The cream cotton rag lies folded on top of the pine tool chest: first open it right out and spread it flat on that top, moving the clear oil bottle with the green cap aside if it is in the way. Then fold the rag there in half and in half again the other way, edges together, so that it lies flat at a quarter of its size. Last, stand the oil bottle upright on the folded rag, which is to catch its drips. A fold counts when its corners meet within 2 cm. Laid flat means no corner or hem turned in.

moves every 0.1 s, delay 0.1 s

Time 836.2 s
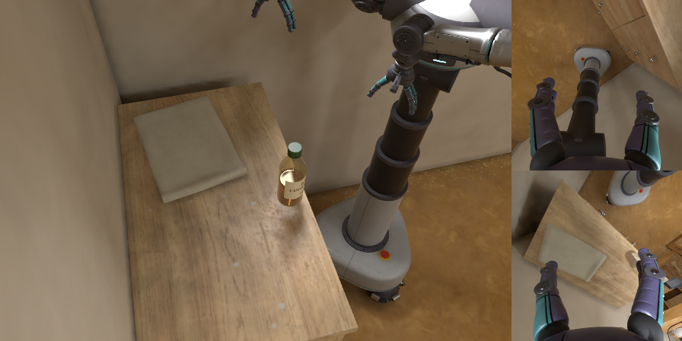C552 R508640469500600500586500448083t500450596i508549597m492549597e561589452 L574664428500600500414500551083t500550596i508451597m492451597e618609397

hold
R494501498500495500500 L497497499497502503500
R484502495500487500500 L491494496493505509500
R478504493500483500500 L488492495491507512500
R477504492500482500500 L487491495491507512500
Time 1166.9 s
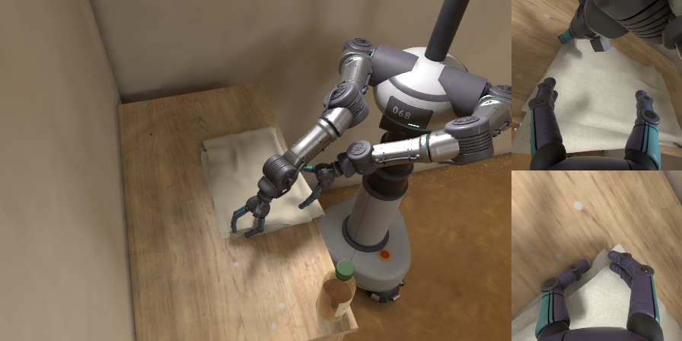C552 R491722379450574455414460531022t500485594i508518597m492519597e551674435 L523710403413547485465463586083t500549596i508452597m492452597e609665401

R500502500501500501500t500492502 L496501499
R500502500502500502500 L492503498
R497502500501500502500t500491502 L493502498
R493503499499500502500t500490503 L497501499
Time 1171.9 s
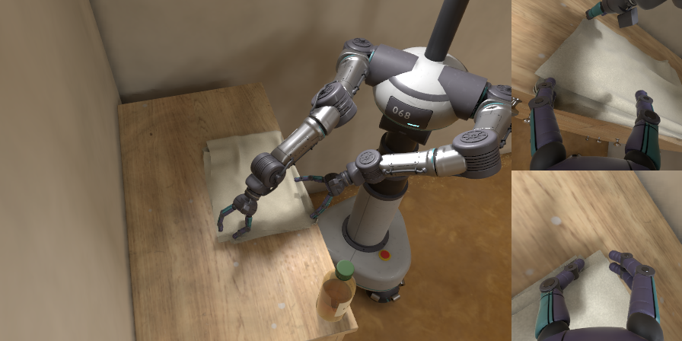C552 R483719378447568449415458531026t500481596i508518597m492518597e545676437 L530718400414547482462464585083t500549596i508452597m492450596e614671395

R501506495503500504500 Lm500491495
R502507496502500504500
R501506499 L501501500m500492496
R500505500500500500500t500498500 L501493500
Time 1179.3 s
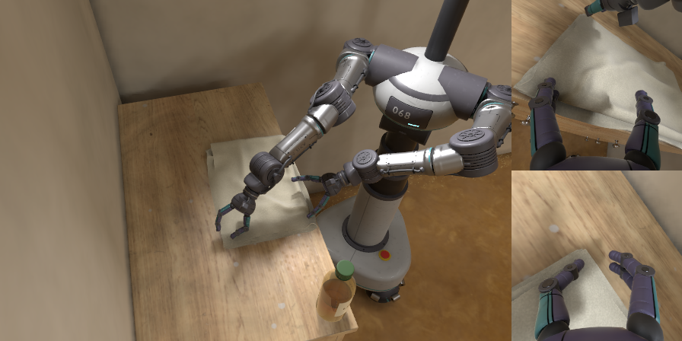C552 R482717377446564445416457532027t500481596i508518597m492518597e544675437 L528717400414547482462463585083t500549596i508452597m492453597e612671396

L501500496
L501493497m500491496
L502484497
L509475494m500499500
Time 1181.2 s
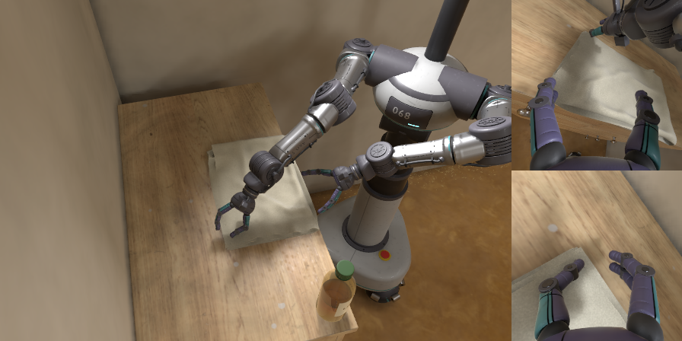C552 R481716379446565446416458533028t500480596i508519597m492519597e544672437 L533706396414547482462463585083t500549596i508452597m492452597e619661396

R494489526501509492500t500489500i500512500m500511500
R494495526502512490500t500488500i500512500m500512500
R494499526503514489500t500488500i500512500m500512500
R494500526502514489500i500509500m500509500
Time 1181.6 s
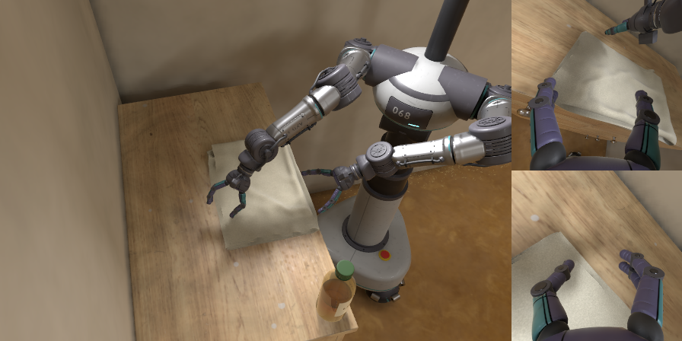C552 R479710390447572454417466544053t500468596i508532597m492531597e546664439 L533706396414547482462463585083t500549596i508452597m492452597e619661396

R493500526502514489500
R493499526502514489500
R494500527503514489500
R494500526503514489500
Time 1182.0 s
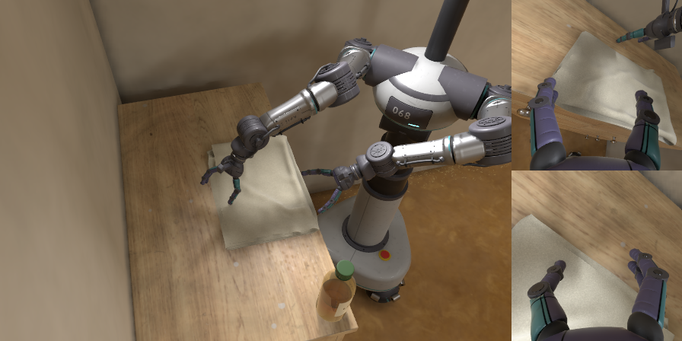C552 R476710402452582468423479560069t500460596i508540597m492540597e544663440 L533706396414547482462463585083t500549596i508452597m492452597e619661396

R494500526502514489500
R493500526502514489500
R493500527502514489500
R494500526502513489500
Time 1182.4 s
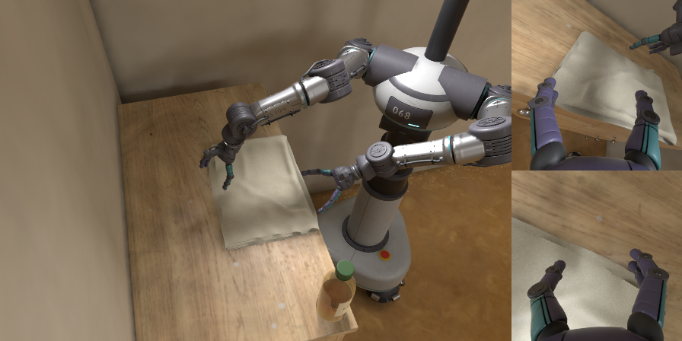C552 R473711414461590481435489575070t500459596i508540597m492540597e540662443 L533706396414547482462463585083t500549596i508452597m492452597e619661396

R494500526503513489500
R493500526503514489500
R493500527502514489500
R494500527502514489500
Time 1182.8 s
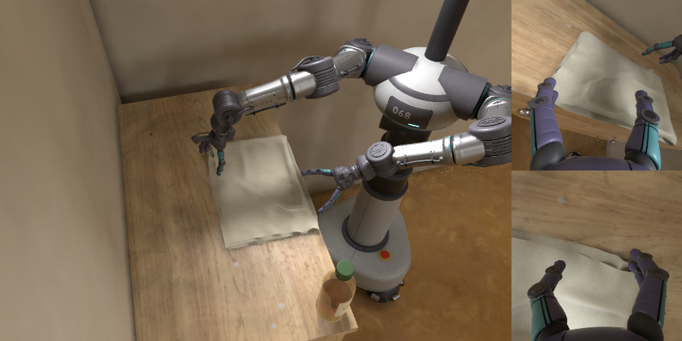C552 R470711426474596491451495587070t500459596i508540597m492540597e534663447 L533706396414547482462463585083t500549596i508452597m492452597e619661396

R494500524502512490500
R496500515501507494500
hold
R500499500500501500500
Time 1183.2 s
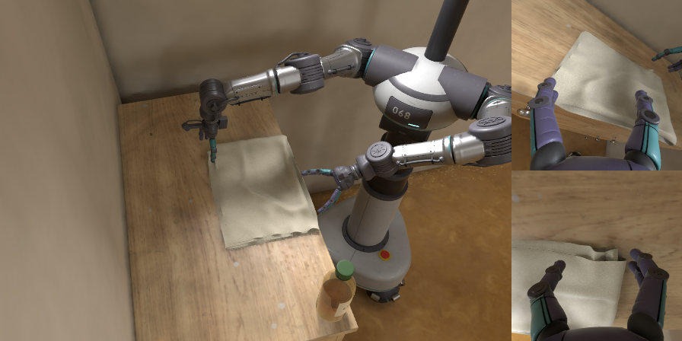C552 R468711435487599496466499594070t500459596i508540597m492540597e527664452 L533706396414547482462463585083t500549596i508452597m492452597e619661396

hold
hold
R502502497501499500500t500503500i500499500m500499500
R504504494502499499500t500506500i500495500m500495500
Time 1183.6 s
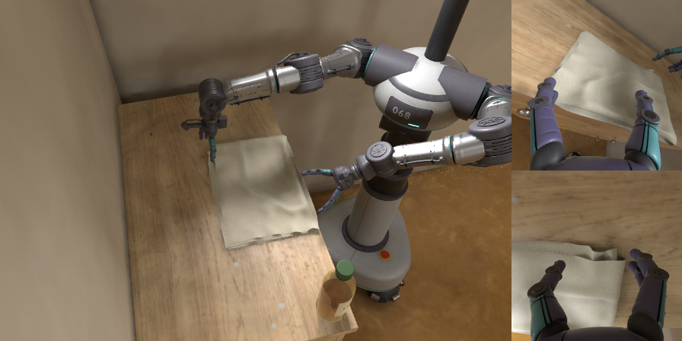C552 R468711435487599497467499594070t500459596i508540597m492540597e527665452 L533706396414547482462463585083t500549596i508452597m492452597e619661396

R504505493t500509500i500492500m500492500
R504506492502500499500t500510500i500490500m500490500
R505506491502500499500i500489500m500489500
R505506490502499499500t500505500i500489500m500488500
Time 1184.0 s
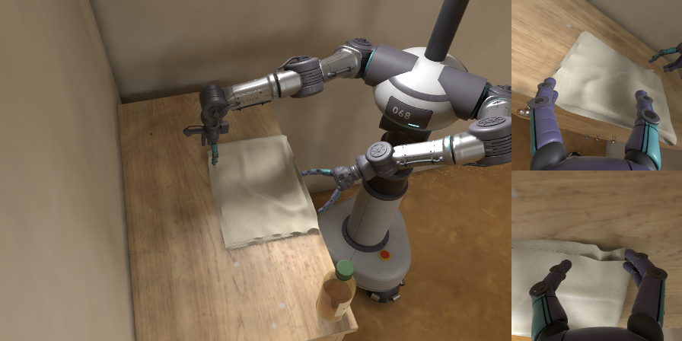C552 R470713432488599499466497594054t500468596i508533597m492533597e527667451 L533706396414547482462463585083t500549596i508452597m492452597e619661396

R505506490502499498500t500504500i500490500m500493500
R505507491503500498500t500505500i500495500m500495500
R505506491503500499500t500506500i500496500m500496500
R505505491502499499500t500502499i500495499m500494499
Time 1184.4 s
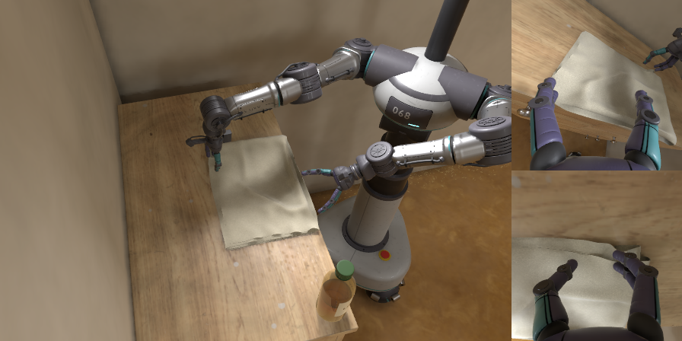C552 R472716428491600503466494594037t500474596i508522597m492523597e526671450 L533706396414547482462463585083t500549596i508452597m492452597e619661396

R505505492501499499500t500511497i500488497m500488497
R504505494501500499500t500503500i500499500m500500499
R502507497i500503501m500503501
R501509499
